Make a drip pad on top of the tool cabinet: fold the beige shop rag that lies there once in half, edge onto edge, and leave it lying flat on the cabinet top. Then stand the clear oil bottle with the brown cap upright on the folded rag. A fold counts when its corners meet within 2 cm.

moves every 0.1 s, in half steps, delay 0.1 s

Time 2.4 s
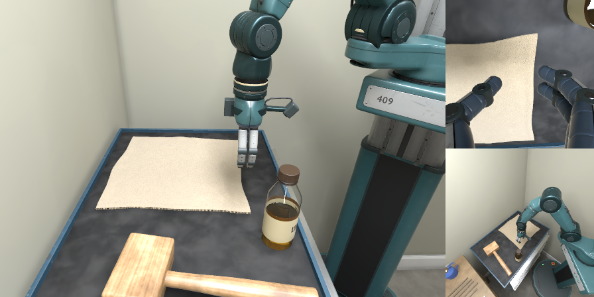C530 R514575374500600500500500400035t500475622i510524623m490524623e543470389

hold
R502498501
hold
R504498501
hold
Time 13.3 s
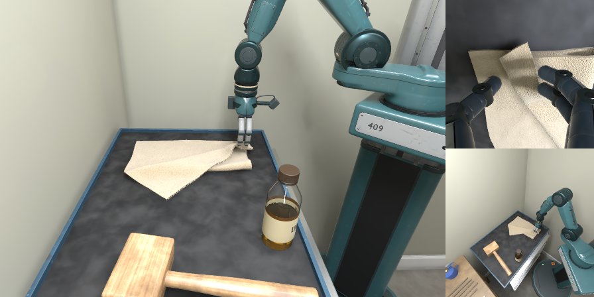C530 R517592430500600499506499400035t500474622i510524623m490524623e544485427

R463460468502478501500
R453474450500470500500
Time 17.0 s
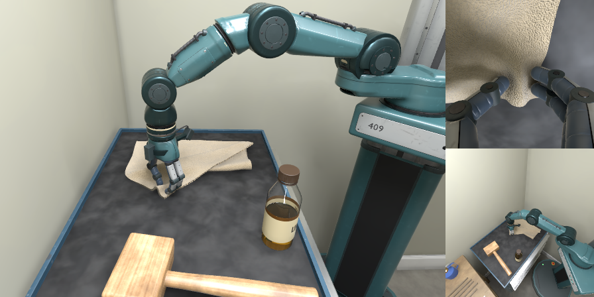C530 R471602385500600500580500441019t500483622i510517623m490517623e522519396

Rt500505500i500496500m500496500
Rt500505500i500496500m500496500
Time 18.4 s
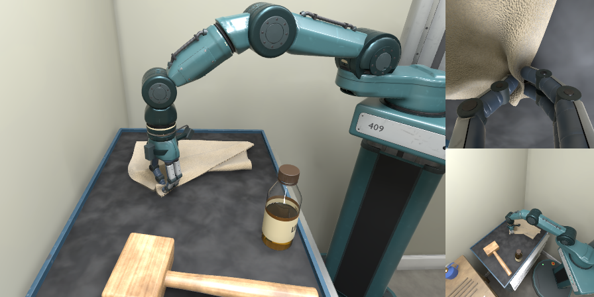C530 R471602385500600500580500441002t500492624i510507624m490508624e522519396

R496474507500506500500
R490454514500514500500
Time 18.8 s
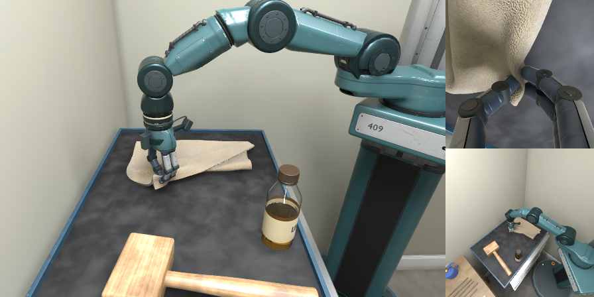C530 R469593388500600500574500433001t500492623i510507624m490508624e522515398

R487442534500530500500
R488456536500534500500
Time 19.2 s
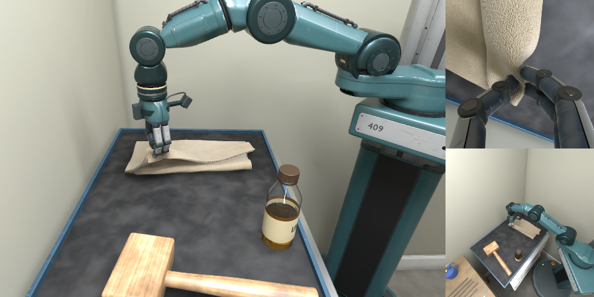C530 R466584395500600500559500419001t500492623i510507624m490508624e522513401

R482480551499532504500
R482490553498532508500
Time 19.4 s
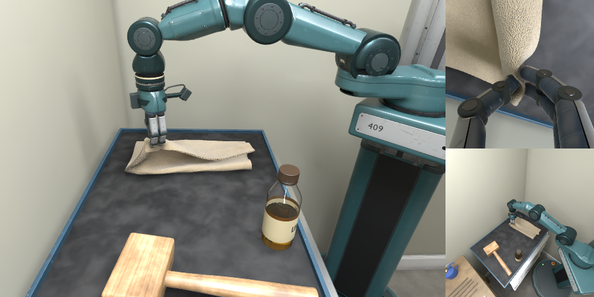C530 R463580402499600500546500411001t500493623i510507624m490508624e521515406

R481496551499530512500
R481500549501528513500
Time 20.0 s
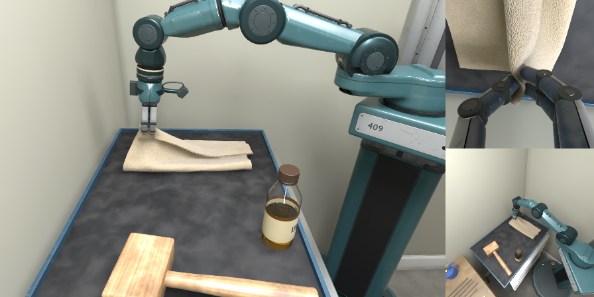C530 R457581415488599500521503402000t500493623i510507624m490508624e521516412

hold
hold
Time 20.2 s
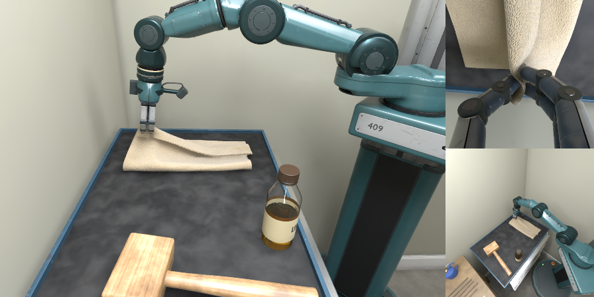C530 R456582417486599501518503402000t500493623i510507624m490508624e521516413

hold
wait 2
R506496502
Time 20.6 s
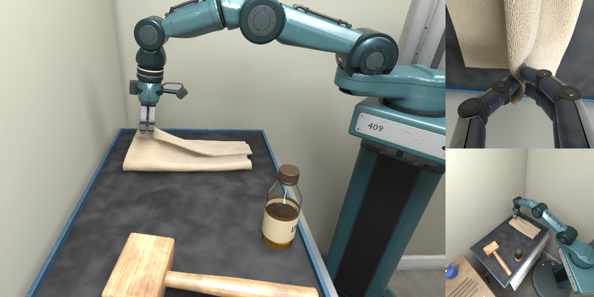C530 R456582417486599501519503402000t500493623i510507624m490508624e521516413

hold
hold
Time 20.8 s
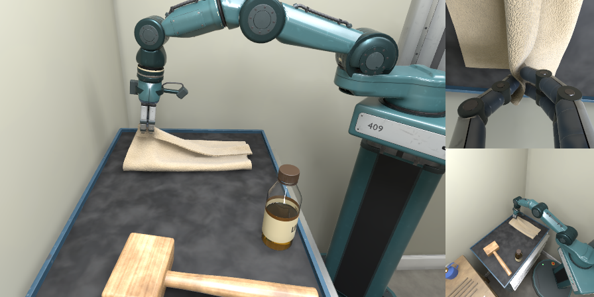C530 R456582417486599501519503402000t500493623i510507624m490508624e521515413

hold
R501500504499506502500
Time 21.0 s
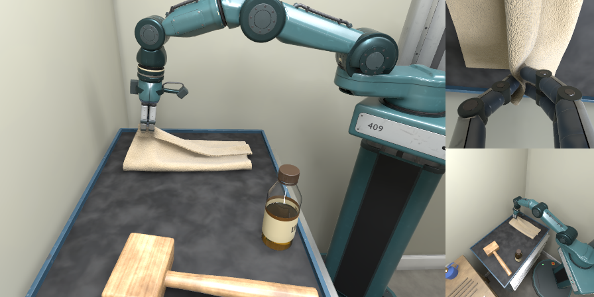C530 R456582417486599501519503402000t500493623i510507624m490508624e521515413

R499502510498512501500
R498506516497516503500
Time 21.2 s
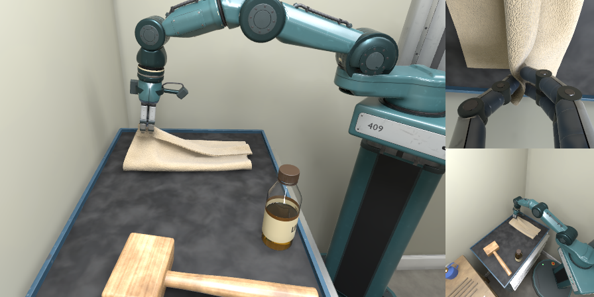C530 R456582418485599501514503401000t500493623i510507624m490508624e521516414

R494514521498516506500
R489530526500510508500
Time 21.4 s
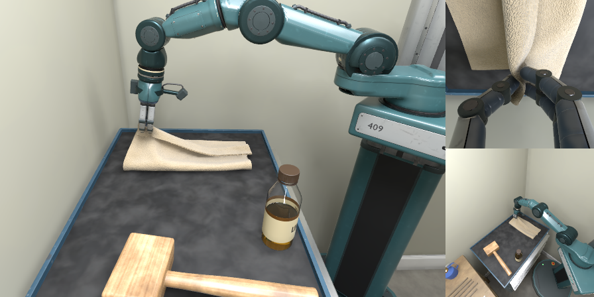C530 R455583419484599501509502400000t500493623i510507624m490508624e521516414

R486546531501504511500
R485550525503502513500
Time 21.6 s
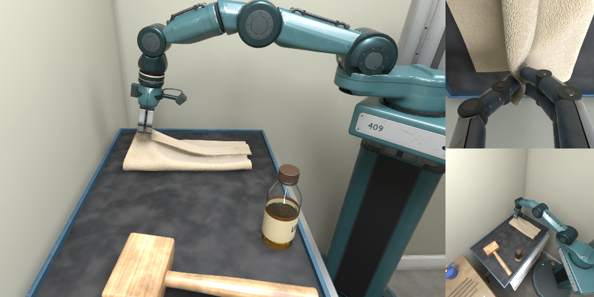C530 R453587422481598501507503400000t500493623i510507624m490508624e521518416

R487546517503500513500
R489538512503500513500
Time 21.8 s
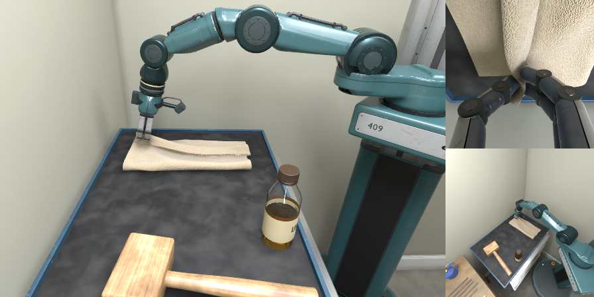C530 R451593425477597502506504400000t500493623i510507623m490508624e520521417

R492530508501500511500
R497516503m500489495
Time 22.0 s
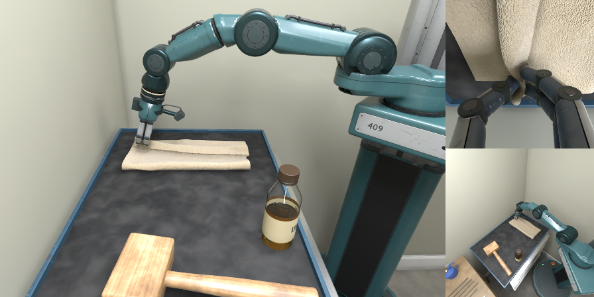C530 R450597426472596503506505400000t500493623i510507623m490508624e520523418

hold
hold
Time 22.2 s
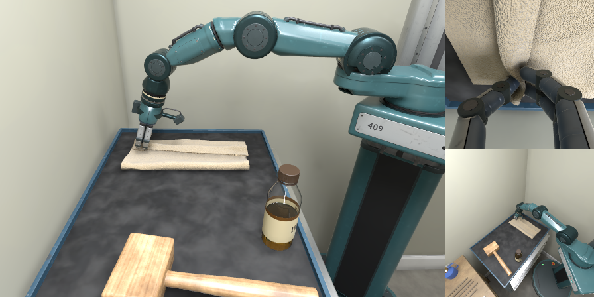C530 R449599427471596503506505400000t500493623i510507623m490508624e520524418

hold
Rt500511495i500492497m500491496
Rt500503497i500499498m500498498
Rt500493499i500507500m500506499
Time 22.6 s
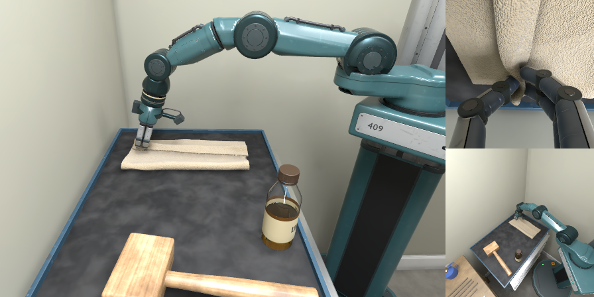C530 R449599426471596503506505400000t500493623i510507624m490508624e520524418

Rt500490499i500510500m500509499
Rt500490500i500510500m500509500
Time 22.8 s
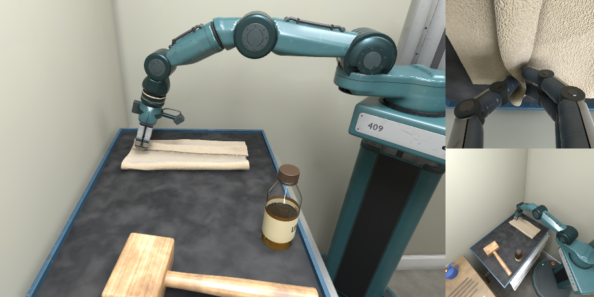C530 R449599426471596503506505400006t500490622i510510623m490510623e520524418

Rt500494500i500506500m500506500
Rt500498500i500502500m500502500
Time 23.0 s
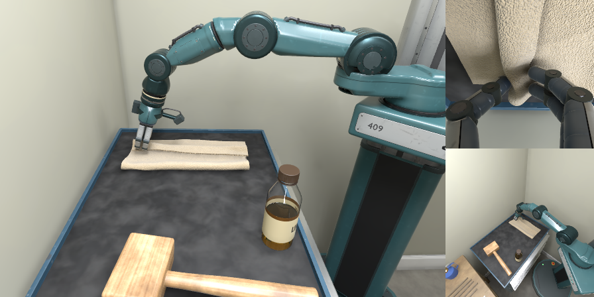C530 R449599426471596503506505400020t500482622i510517623m490517623e520524418

hold
R503498511501500502500
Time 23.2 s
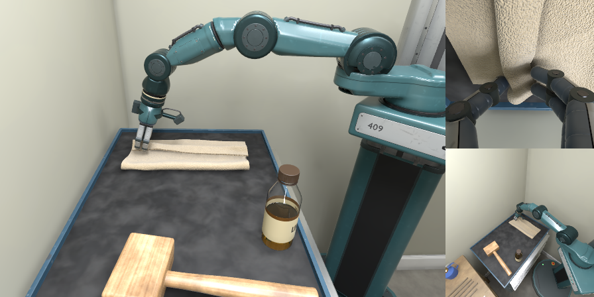C530 R449599426471596503506505400021t500482622i510517623m490517623e520524418

R503496530501502502500
R501496550503502505500
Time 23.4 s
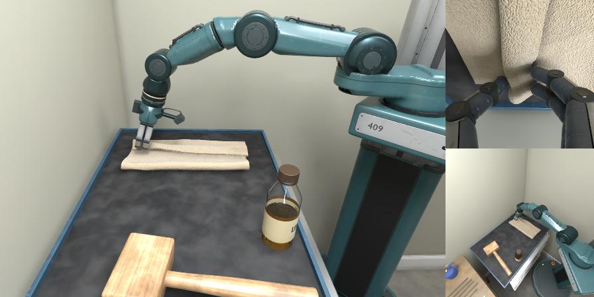C530 R449599428470595504506506400021t500482622i510517623m490517623e520524418

R502496565504502507500
R509482560503504503500t500492500i500508500m500508500
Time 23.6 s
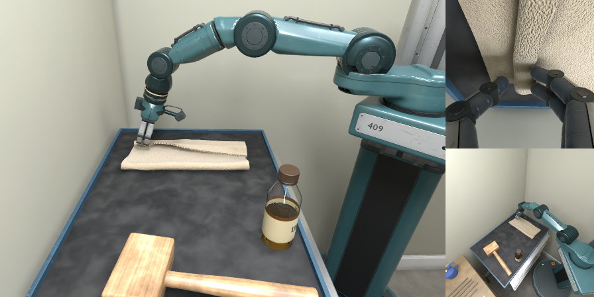C530 R449598434469595505505507400021t500482622i510517623m490517623e520524421

R520458542500502494500t500483500i500517500m500517500
R534438513498500485500t500484500i500516500m500516500
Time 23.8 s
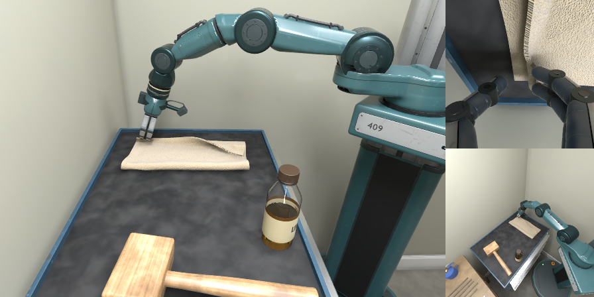C530 R450596441469595506503508400028t500478622i510520623m490521623e521523425

R545422485497500479500i500511500m500511500
R554422458497498479500
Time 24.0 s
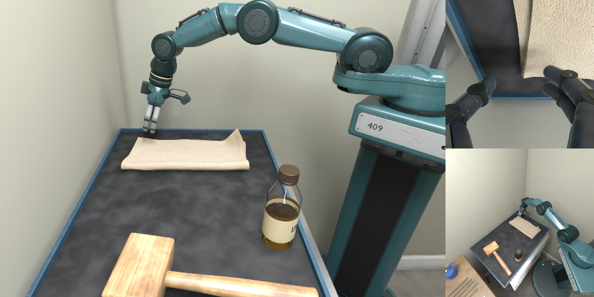C530 R455586440477597505504506400052t500466622i510532623m490532623e523515425

R562438438498496485500
R567450425497494489500
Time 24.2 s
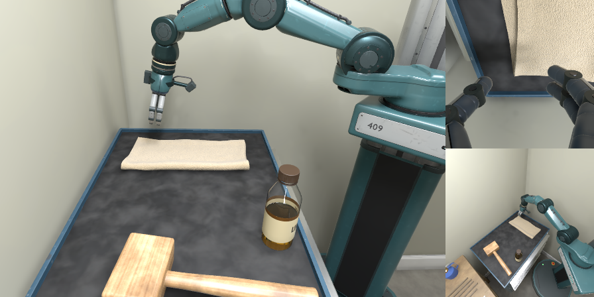C530 R460580436482598504505505400054t500465622i510534623m490534623e524510424

R568456421499494489500
R566458420499494489500
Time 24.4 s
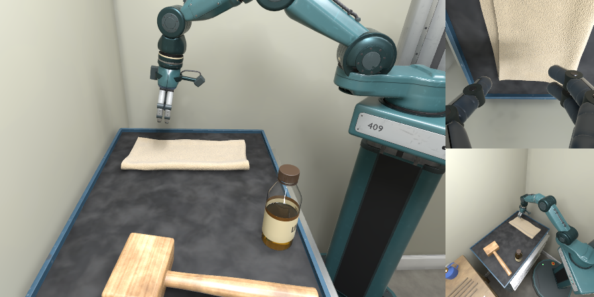C530 R467575428485599503508504400055t500465622i510534623m490534623e528501419

R566460420499492489500
R567460418499492489500
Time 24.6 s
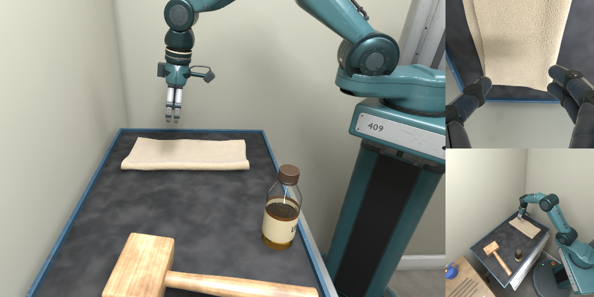C530 R474571419488599502510503401055t500465622i510534623m490534623e533494414

R567460418499494489500
R569464419499494489500
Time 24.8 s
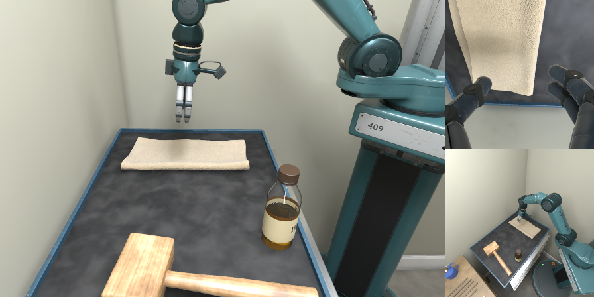C530 R483566408492600502514503401055t500465622i510534623m490534623e540486407

R569468419499494489500
R569470417498494491500
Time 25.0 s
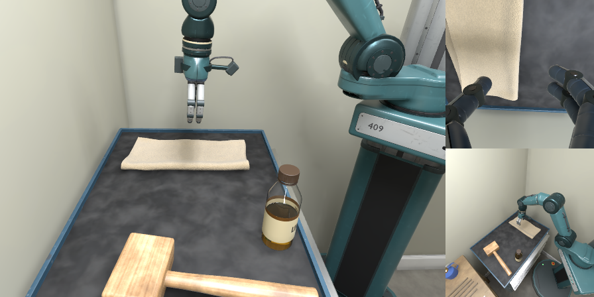C530 R488563402495600501515502401055t500465622i510534623m490534623e543484404

R567472416498494493500
R570476415500496494500
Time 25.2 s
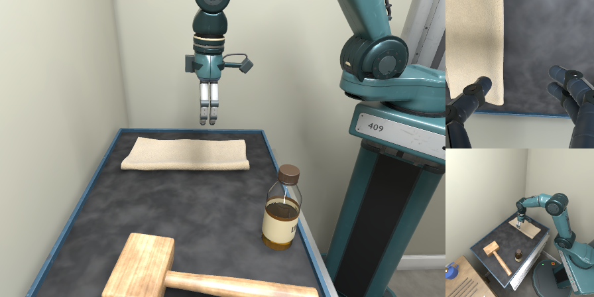C530 R497559390498600500518501402055t500465622i510534623m490534623e551479398

R570480415
R569484417
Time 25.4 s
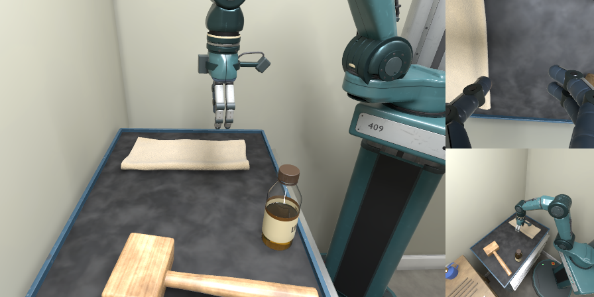C530 R505557381499600501519501402055t500465622i510534623m490534623e556477393

R571488417
R569490417498500499500
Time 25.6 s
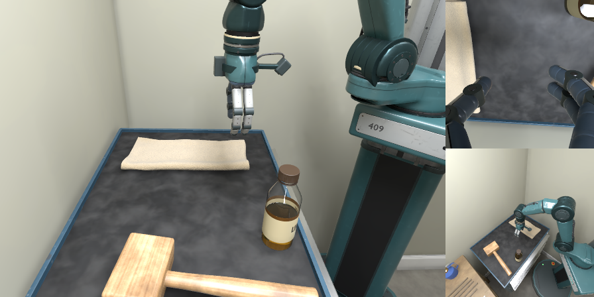C530 R510556374499600501519501402055t500465622i510534623m490534623e559476391

R569494419
R563496425
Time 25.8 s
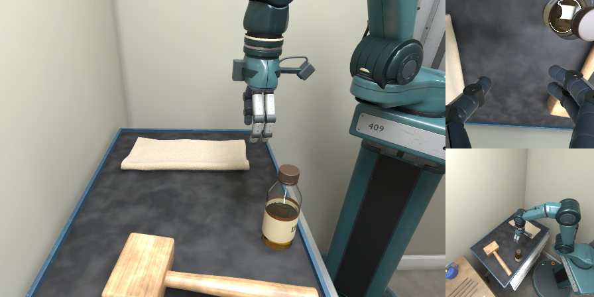C530 R518555365499600500519501402055t500465622i510534623m490534623e565474388

R554496436
R544496450
